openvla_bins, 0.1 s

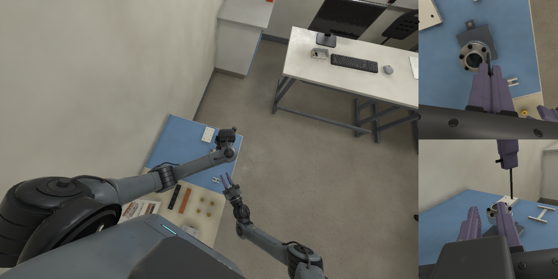R 88 209 808, -41 -86 30, 91 -38 13, 24. L 77 57 825, 0 33 94, 68 69 -24, 4. Base. Camera 1013, 0 -33 -94

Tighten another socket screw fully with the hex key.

128 128 128 128 128 128 64 125 128 133 128 128 128 0 128 128 128
